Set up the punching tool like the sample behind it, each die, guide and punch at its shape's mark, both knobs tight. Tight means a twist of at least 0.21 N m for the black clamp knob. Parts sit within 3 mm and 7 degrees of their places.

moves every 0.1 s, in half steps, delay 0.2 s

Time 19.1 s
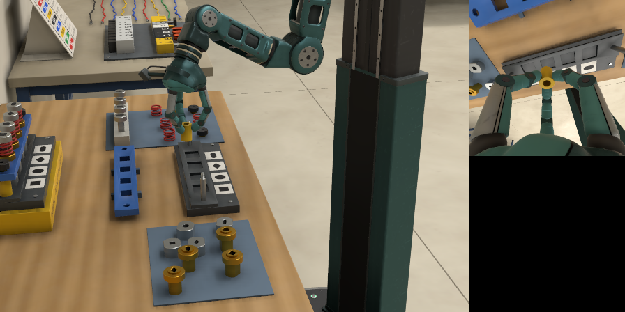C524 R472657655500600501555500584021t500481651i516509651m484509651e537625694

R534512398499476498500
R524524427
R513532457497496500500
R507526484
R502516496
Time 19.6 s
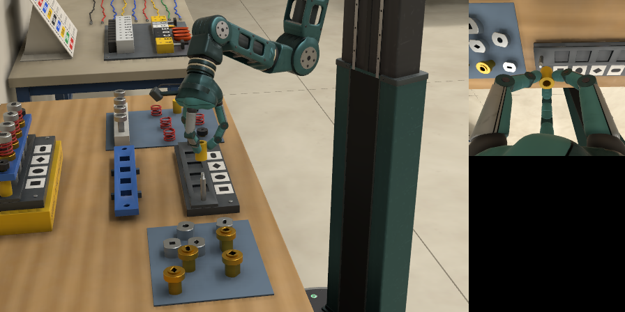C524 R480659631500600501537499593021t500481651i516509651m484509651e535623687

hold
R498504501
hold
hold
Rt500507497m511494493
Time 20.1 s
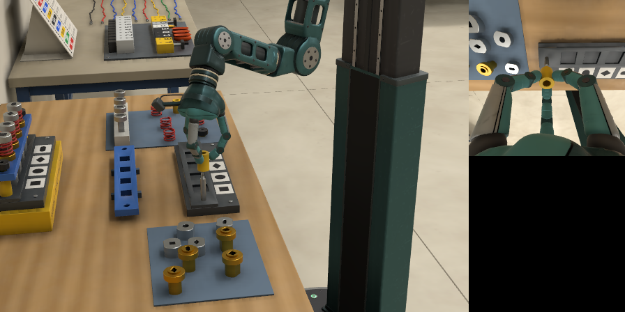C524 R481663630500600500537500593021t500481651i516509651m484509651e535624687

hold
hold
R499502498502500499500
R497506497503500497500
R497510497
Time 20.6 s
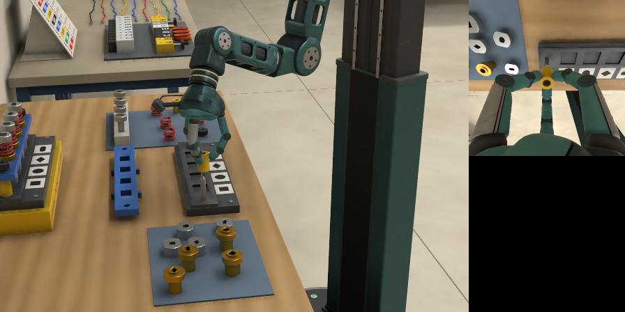C524 R481663630500600500537500593021t500481651i516509651m484509650e535624687

R499514498503498500500
R500520500
R501524502500500500500
R501526502i489494494m511494495
R500528503
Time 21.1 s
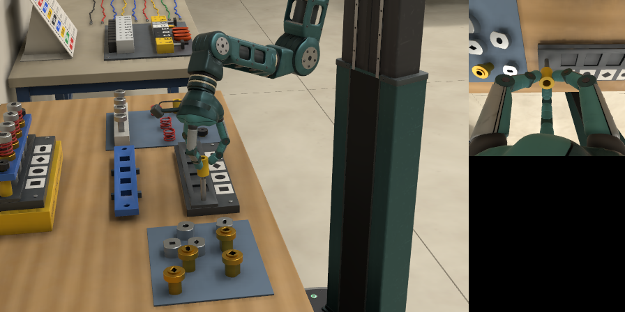C524 R480667629501600502537498593021t500481651i516509651m484509650e535623687

R500530500
R500532500
R502532499
R500530500
R501528502
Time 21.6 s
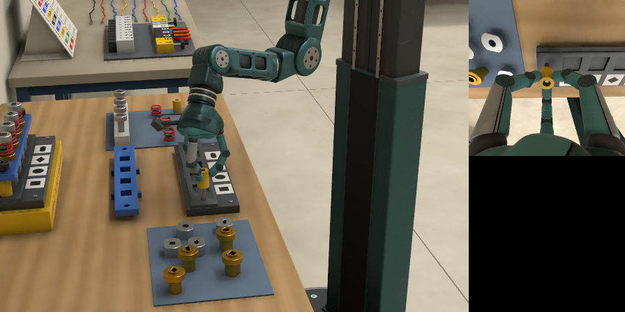C524 R480674629501600502537498593021t500481651i516509651m484509651e536624687

R501526502
R500520500
R500514500
hold
hold
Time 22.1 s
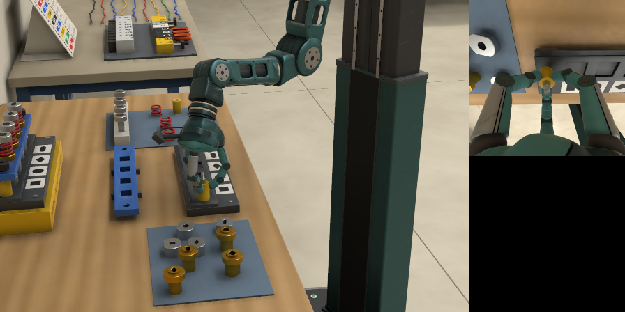C524 R480681629501600502537498593021t500481651i516509651m484509651e536624688

Rt500505498i492495496m508495496
R500500500t500502499i497498499m503498499
Rt500499500i501500500m499500500
R500494500t500499500m499501500
R500474500t500498500i501501500m498501500
R500450503t500498500i502501500m498501500
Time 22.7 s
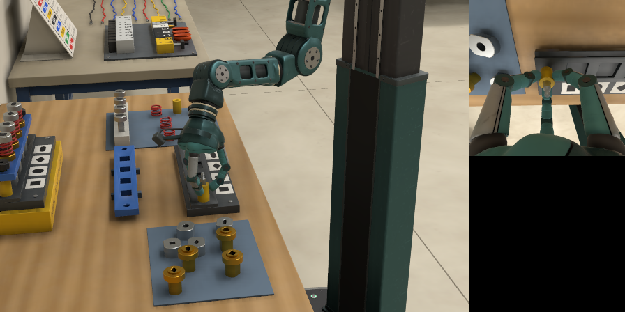C524 R480681629501600502537498593024t500479652i518510651m482510651e536624688

R498420513500504500500t500494500i505503500m495503500
R494406534500508500500t500492501i507504501m493504501
R488424573500514500500i506504501
R484456611500520500500m496502501
R479482633500526500500t500498500
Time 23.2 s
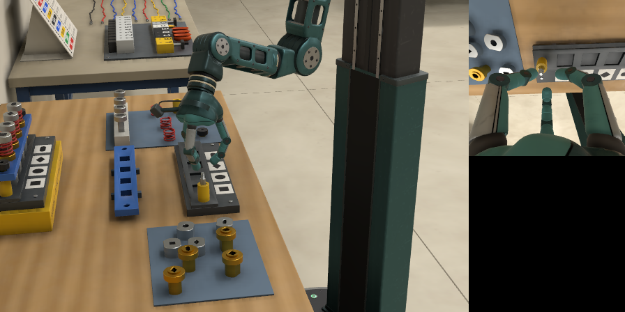C524 R480664634501600501540499592038t500472652i523513652m477513652e536624688

R477494637500528500500i502501500m498501500
R477500637502530499500
R477502637503530500500
R477502637503532500500
R476502636501534502500
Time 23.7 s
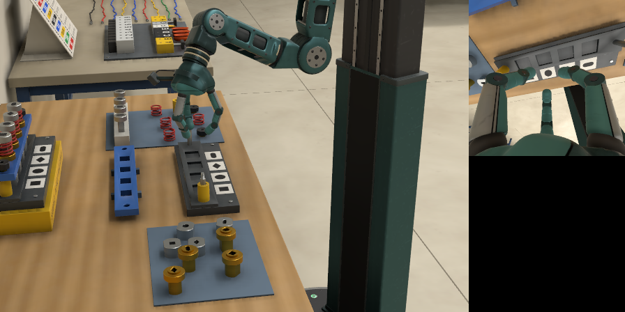C524 R474660670501600500563500578045t500469652i527515652m473515652e544626699

R477502637501534502500
R477502637503534500500
R476500639503536500500
R476502639502536499500
R476502639502536499500
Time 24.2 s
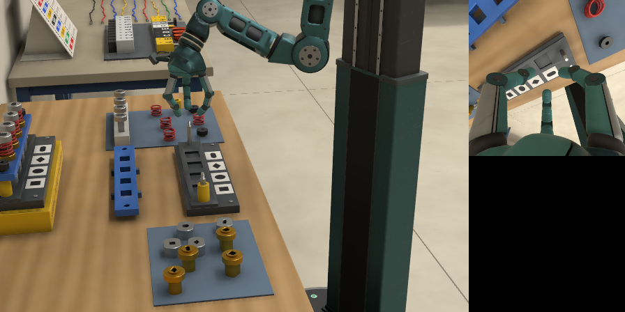C524 R468661705500600499583500556045t500469652i527515652m473515652e543626702

R477500637503534500500
R476500639503534500500
R476500639503534500500
R477500640501532502500
R477500637501530502500
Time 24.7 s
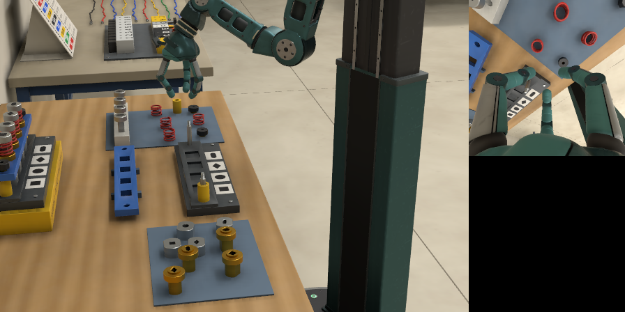C524 R462661740501600499596499529045t500469652i527515652m473515652e532623712

R477500637503528500500
R476502636503528500500
R478510634503526500500
R480524627501522502500
R485556594501512502500
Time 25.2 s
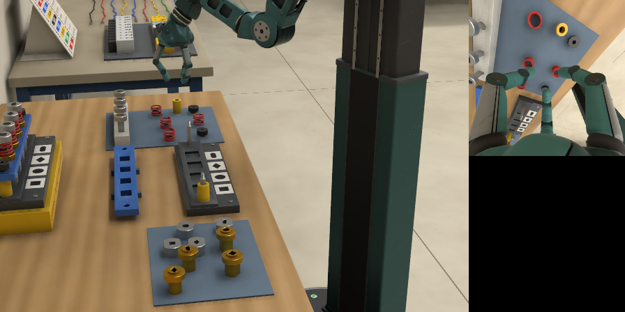C524 R456662774501600499600499504045t500469652i527515652m473515652e520615730

R493582553503506500500
R497584518503502500500
R498564504
R499538498
R500518497
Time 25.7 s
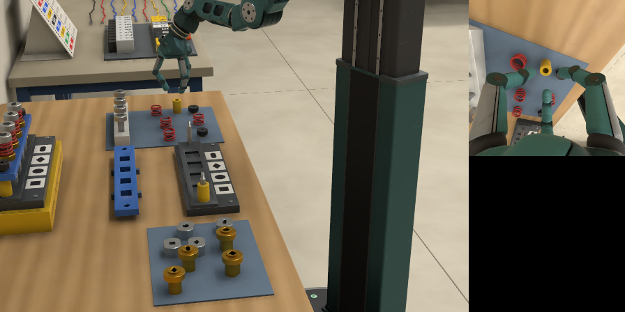C524 R454678788501600499600499498045t500469652i527515652m473515652e515608740

R500506500
R500502500
hold
hold
hold
hold
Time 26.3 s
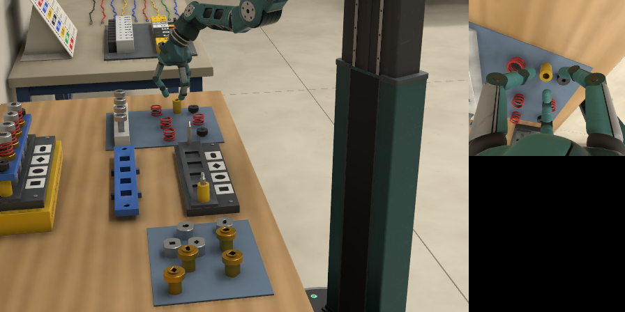C524 R454680788500600500600500498045t500469652i527515652m473515652e515608740

R500514497t500505500i497498500m504498500
R499526496
R499532496t500505500i497498500
R499530498t500505500i497498500m504498500
R500520500i497498500
Ri497498500m503498500
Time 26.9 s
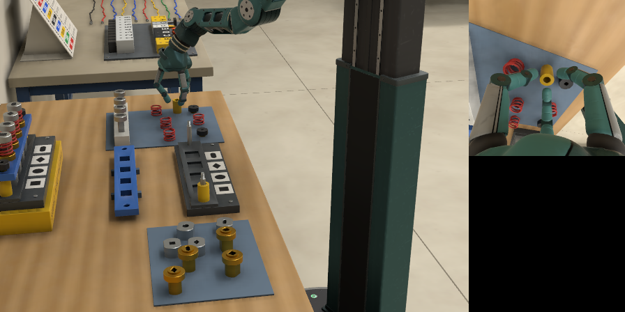C524 R454686787500600500600500498035t500476652i523513652m477513652e514606741

Ri499499500
Rt500505498i494497498m506497498
Rt500503500i497498500m503498500
Rt500504501i497498501m503498501
Rt500499501i501501501m499500501
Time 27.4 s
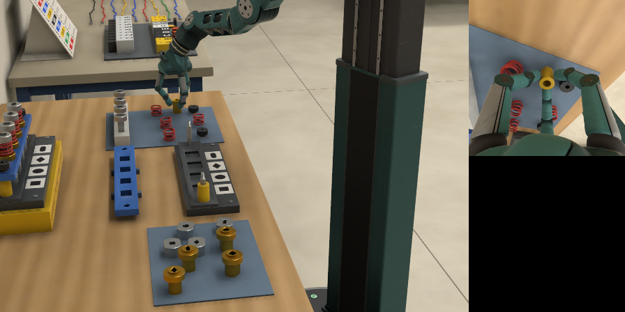C524 R454687787500600500600500498024t500480652i518511651m482510651e513606741

Rt500503498i495497497m505497497
Rt500507496i490494495m510494494
Rt500509495i489493494m512493493
R500496500
R500484497
R501468492
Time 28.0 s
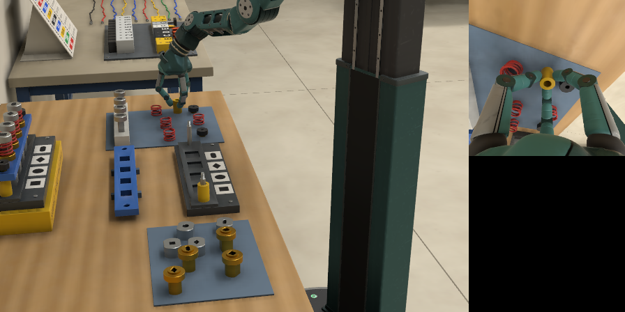C524 R454687787500600500600500498021t500482651i517510651m484509651e514606741

R503456476500498500500
R506448455500496500500
R513448426500494500500
R518450404500494500500
R520456388500492500500
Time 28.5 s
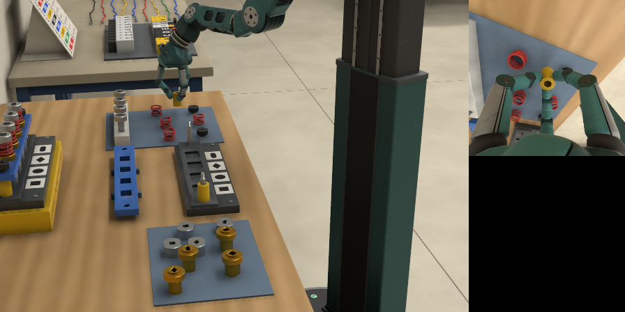C524 R455678781500600500600500499021t500482651i517510651m484509651e520614732

R521460383497492500500
R522462381497492500500
R521462383499490498500
R520462381500490500500
R518462379500492500500
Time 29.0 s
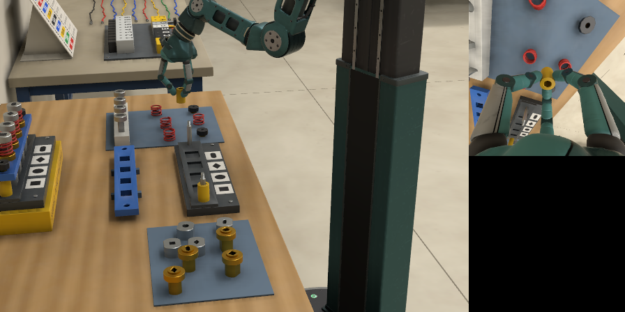C524 R460668755499600500600501505021t500482651i517510651m484509651e530622717

R520464378497492500500
R521468380497492500500
R520480388499494498500
R518494401499496498500i491495496
R511512433
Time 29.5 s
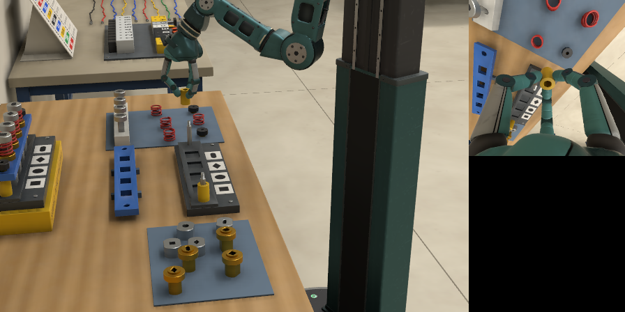C524 R466658722499600500599501513021t500482651i517510651m484509651e543626703

R506526464
R501526486
R499516496
R498506501
R501504502
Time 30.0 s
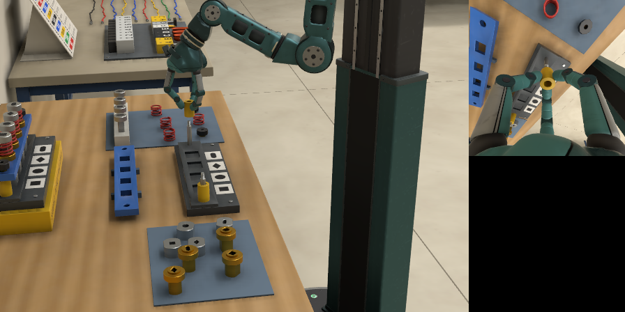C524 R468662709500600500599500515021t500482651i517510651m484509651e547626701

hold
hold
hold
R499502498503498500500
R496506498506498498500
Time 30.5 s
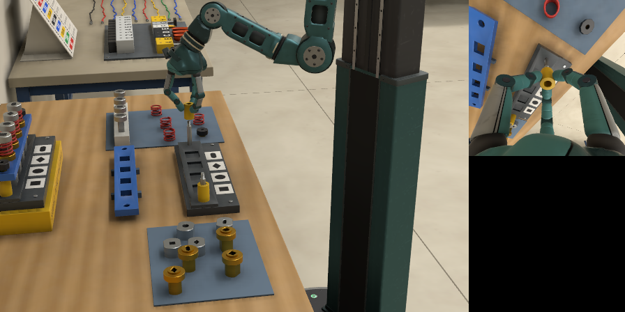C524 R468663709500600500599500515021t500482651i517510651m484509651e548626701

R499510498
R499514498
R502520499
R500524500
R501528502
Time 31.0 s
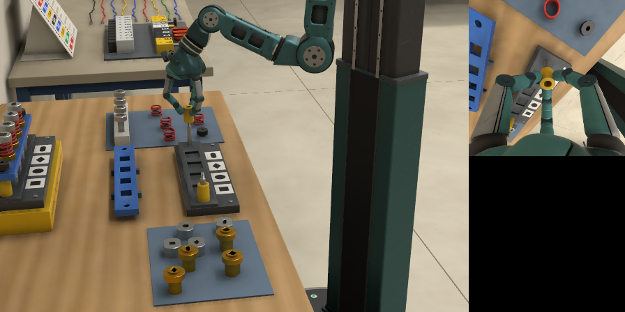C524 R468666709501600502599499515021t500482651i517510651m484509651e548626701

R500530500
R500532500
R500532500
R500532500
R500530500
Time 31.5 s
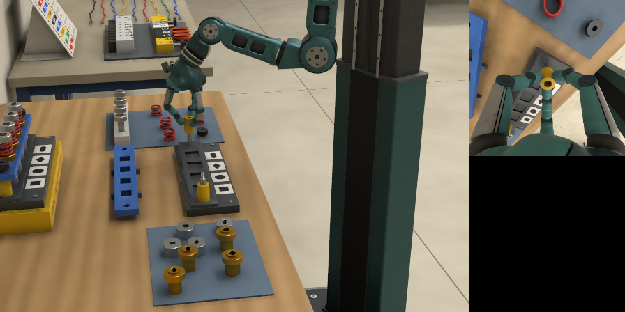C524 R468674709501600502599498516021t500482651i517510651m484509651e549626701

R500528500
R502526499
R502520499
R500514500
hold
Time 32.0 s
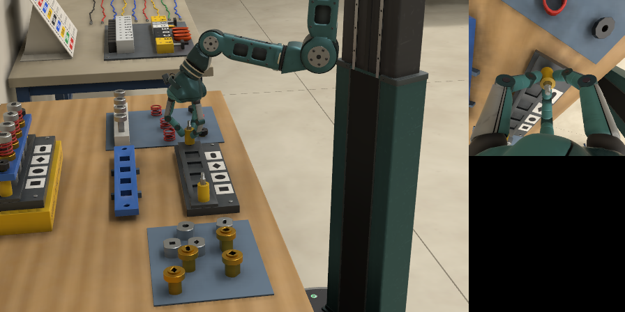C524 R468681709501600502599499515021t500482651i517510651m484509651e550626701

R501504502
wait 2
Rt500504498i496498498m506497497
R500502500t500499500i500500501m501500500
Ri501500500m499500500
R500498500t500499500i501501500m499501500
R501484502t500498500i502501499m498501500
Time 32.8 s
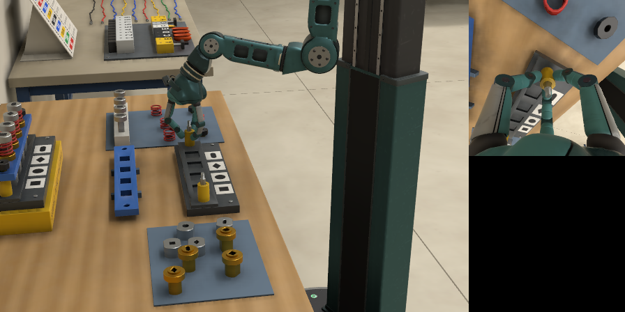C524 R468682709501600502599499516023t500481651i518511652m483510651e550626701

R501466502497500500500t500498500
R501446502
R500430500497500500500t500498500m499501500
R500432500t500497501i501501501m498501501
R500444500t500497501i502501501m497502501
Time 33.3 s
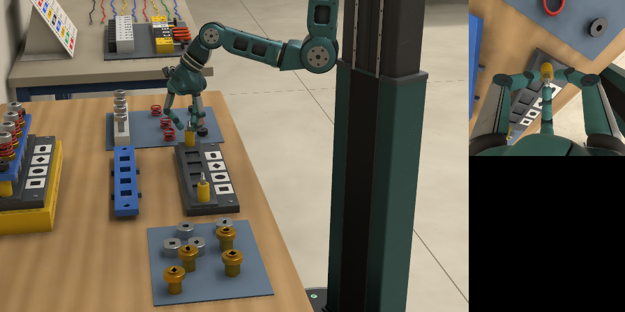C524 R468672709501600501599499516028t500478651i520512651m481511651e549626701

R500468500
R500488500t500498501
R500500500
hold
hold
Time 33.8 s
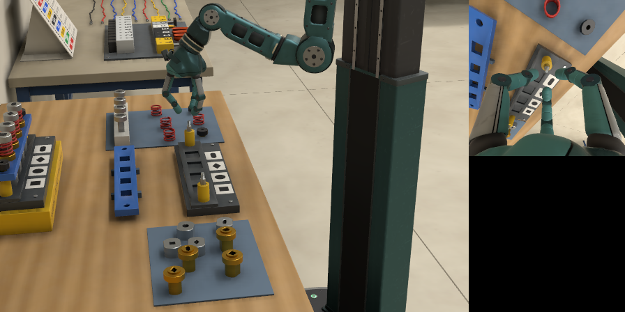C524 R468664709501600500599499516034t500475652i522512652m478513652e547626701

B500500505
B500500513
B500500525
B500500535
R500500497 B500500544
B500500552
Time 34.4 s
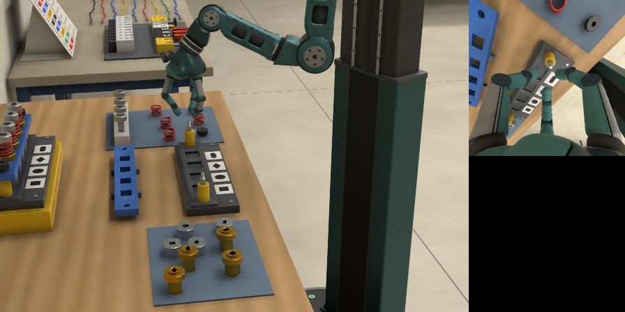C524 R468664703501600500598499521034t500474653i522513652m478513652e548626700

B500500561
B500500568
B500500574
B500500579
R502500499 B500500582
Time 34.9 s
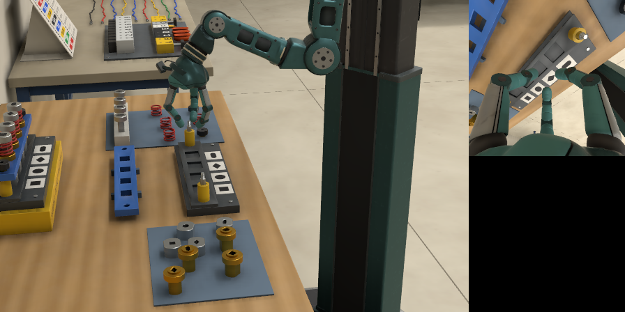C524 R472664682501600501591499542034t500474653i522513652m478513652e551626696

B500500584
B500500586
B500500587
B500500586
B500500583
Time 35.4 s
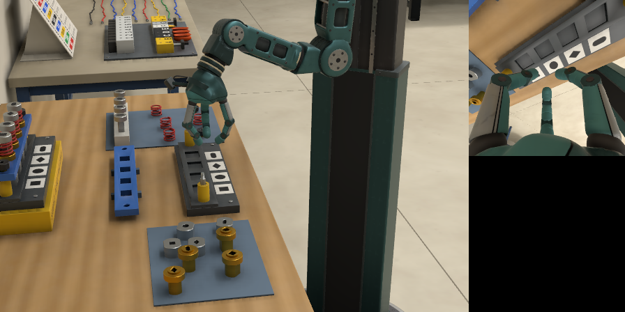C524 R484664657501600501576499565034t500474653i522513652m478513652e555626692

B500500579
B500500574
B500500568
B500500561
B500500553
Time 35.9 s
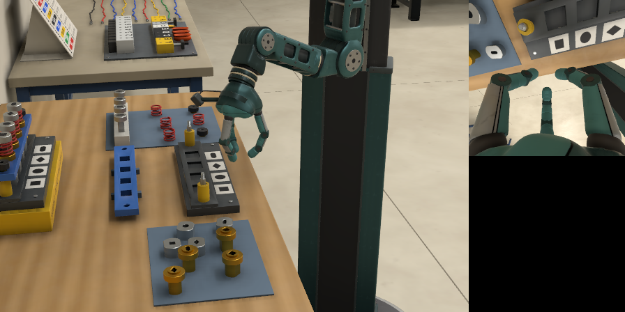C524 R503664636500600501555499583034t500474653i522513652m478513652e561626690

B500500544
R498500501 B500500534
B500500525
B500500514
R498498501 B502500505
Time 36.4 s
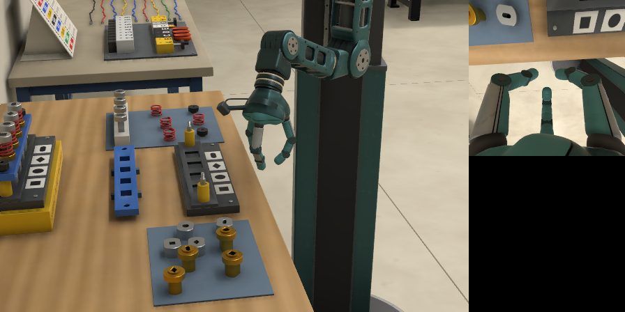C524 R516664626500600501540499592034t500474653i522513652m478513652e565626689

B510500501
R499500498 B524500500
B538500501
B550500501
B559500502
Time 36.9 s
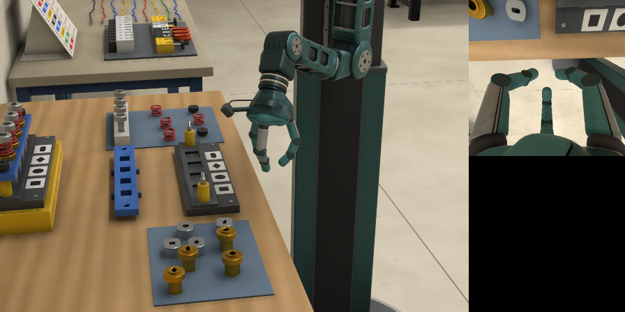C524 R517664619500600500539500592034t500474653i522513652m478513652e566626680

R499502493500500500500 B564500503
B565500503
B562500503
B556500502
B547500502
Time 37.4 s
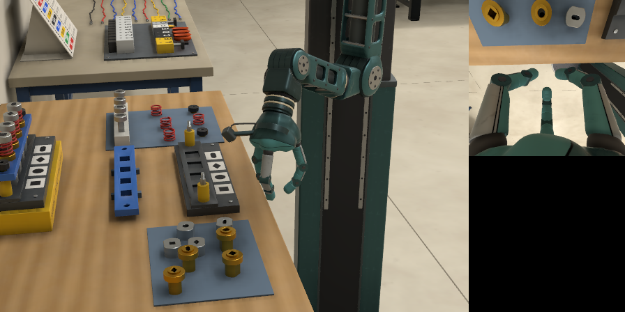C524 R518664585500600501538499592034t500474653i522513652m478513652e566626649

B534500502
B520500501
B507500497
B501500486
B499500470
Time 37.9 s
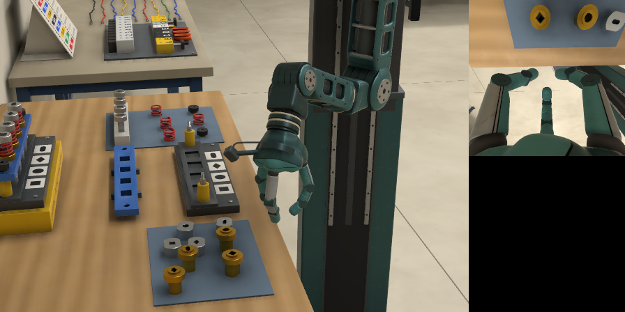C524 R519664569500600501538499593034t500474653i522513652m478513652e567626633

B499500453
R497502497500502500500 B500500440
B500500430
B500500426
B500500426
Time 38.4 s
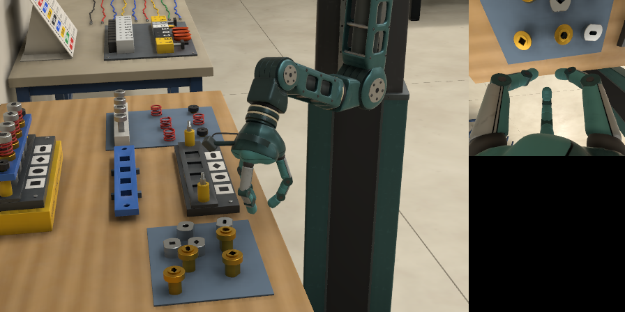C524 R505664579500600501553500585034t500474653i522513652m478513652e563626634

B500500431
B500500440
B500500453
B500500468
R502500499 B500500485
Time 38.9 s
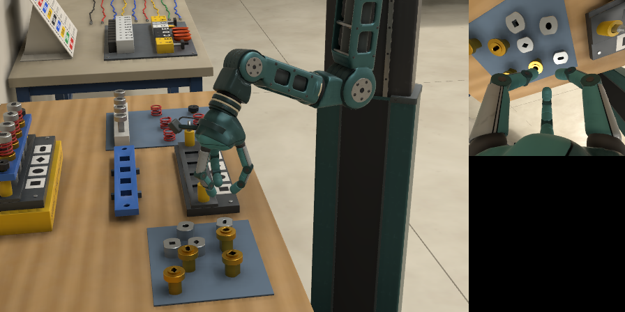C524 R489664596500600500571500570034t500474653i522513652m478513652e558626636

R502500499
hold
R502500499
hold
hold
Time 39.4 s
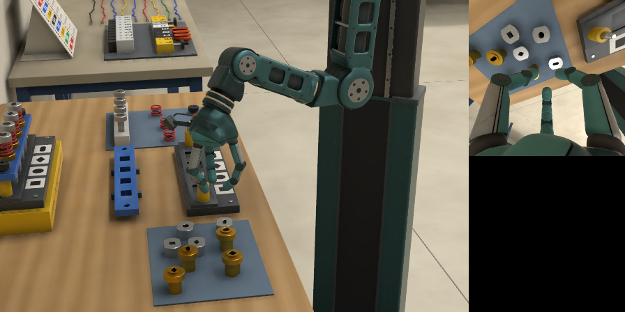C524 R488664598500600500573500568034t500474653i522513652m478513652e558626636

hold
hold
R491508487t500495500i505503501m495503501
R483518470t500492500i507504501m493504501
R470538452m494504500
R463554445i504502500
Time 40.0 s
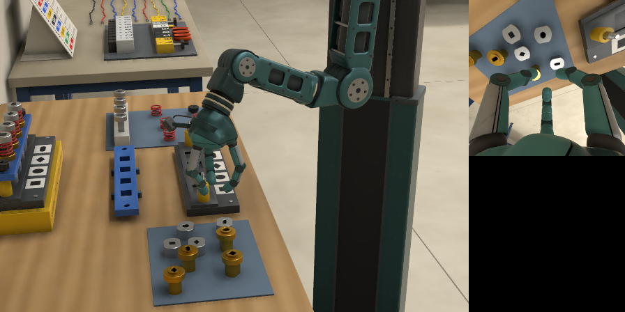C524 R487665596500600500573499568040t500471653i524514652m476514653e557626636

R463564445
R469562451
R481554469
R494542487
R499526498
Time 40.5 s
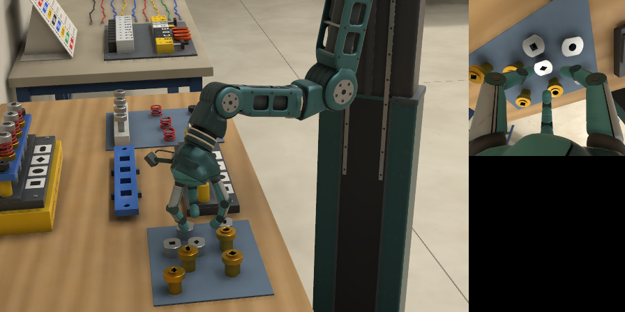C524 R479680583501600501573499568050t500466653i529517653m471517652e547624629

R500514500
R500504500498502501500
R500502500
hold
hold
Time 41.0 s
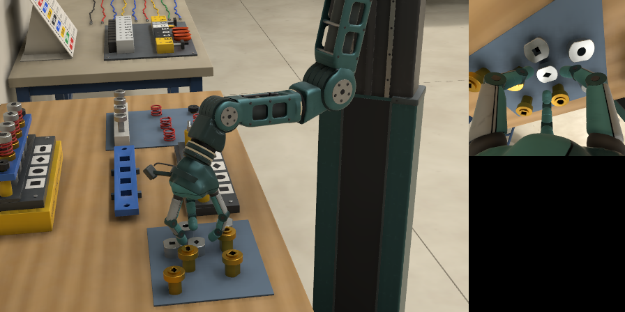C524 R478684583500600500574500568050t500466653i529517653m471517652e548625630

R501510502
R501522502
R501530502
R500526500
R500516500
hold
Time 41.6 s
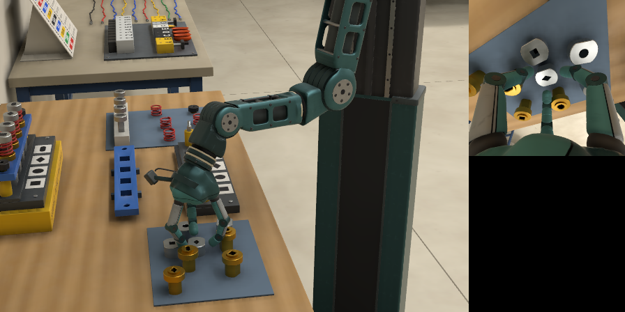C524 R479689583500600500574500568050t500466653i529517653m471517652e547624629

hold
hold
Rt500505500i495497500m504498500
hold
Rt500505500i495497500m504498500
Rt500505500i495497500m504498500
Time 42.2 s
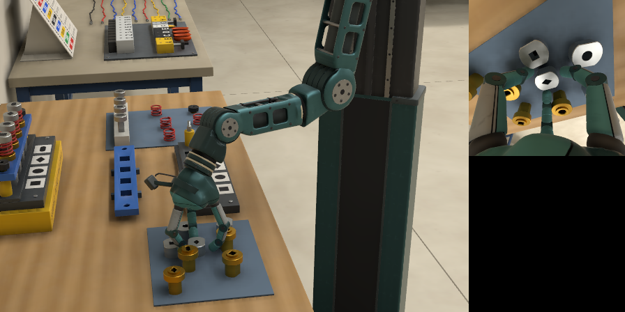C524 R479690583500600500574500568046t500469653i527516653m473516652e547624629

Rt500506500i495497500m504498500
Rt500500499i500500499m504498500
Rt500499499i500500499m504498500
Rt500506499i494496498m503498499
Rt500511497i488493496m507496496
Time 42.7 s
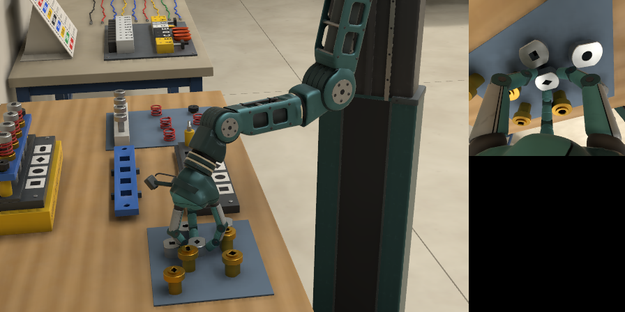C524 R479690583500600500574500568038t500472653i524514653m477513653e547624629

Ri487493495m509495495
R500488500
R500466500498502501500m509495496
R500434500498502504500t500510496i488493495m510495496
R500402500497500505500
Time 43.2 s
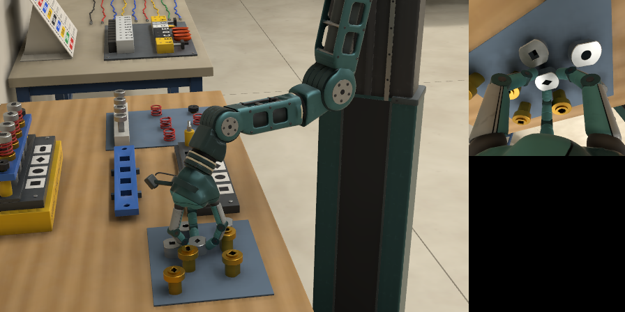C524 R479687583500600500574500567035t500474653i523513653m478512652e548625630

R499386508495498507500t500511496i486492494m511494496
R498386525t500512495i484492493m512493495
R497406558500498500500t500513495i484491493m513493495
R492440593505498496500
R492474620505496493500i484492493
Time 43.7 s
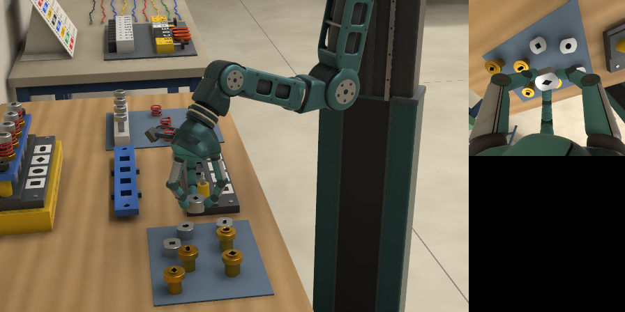C524 R478662588496600497573505568034t500474653i522513653m479512652e549625632

R491492628505496493500i484492493
R492498630502496496500
R494500631503496497500
R494500631502494499500
R491500628
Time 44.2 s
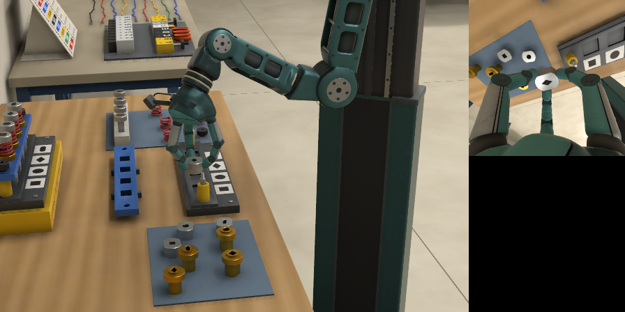C524 R477659617499600499571501570034t500474653i522513653m479512652e550625636

R489500630502496499500
R491498631503496500500i484492493
R492500630503494500500i484492493
R492502630i484492493
R493516624502496499500i484492493
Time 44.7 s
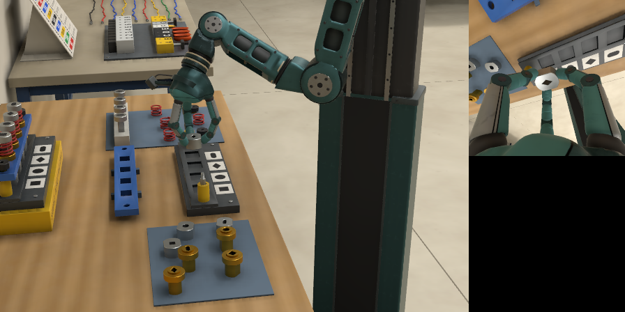C524 R474659650499600499568501573034t500474653i522513653m479512652e546625642

R493536616i483492493
R496562585i483492493
R498586544i483493493m512493495
R501590510i483493493
R502572496i483493493
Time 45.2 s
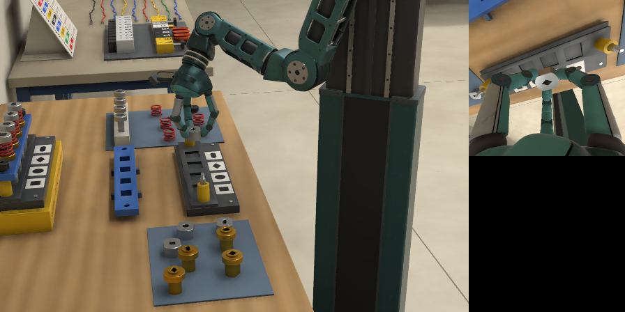C524 R473671678500600499567501575034t500474653i522513653m479512652e538621654

R502544496i483493493
R500524497i483493493
R500512500i483493493
Ri483493493
Ri483493493
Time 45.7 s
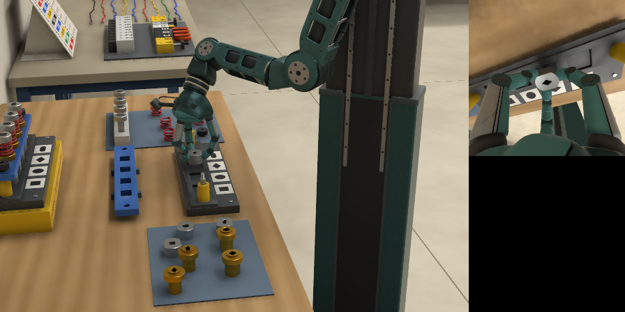C524 R473682677500600500567500575034t500474653i522513653m479512652e539622653

Ri483493493
Ri483493493
Ri483493493
Ri483493493m512494495
R500500500500496500500i483493493m512494495
R500502500500492500500i483493493m512494495
